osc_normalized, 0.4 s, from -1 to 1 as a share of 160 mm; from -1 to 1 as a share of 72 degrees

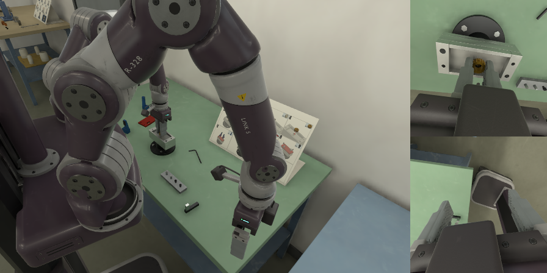R 308 -338 1086, 0 0 -100, -84 -54 0, 94. L 360 337 894, -6 -5 -100, 24 -97 4, 20. Base. Camera 58 -560 1602, 40 68 -62, 87 -49 3

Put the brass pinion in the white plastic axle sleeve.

[0.000, 0.000, 0.000, 0.000, 0.000, 0.000, -1.00, -0.004, -0.003, -0.013, 0.036, -0.077, 0.000, 1.00, 0.000, 0.000, 0.000]
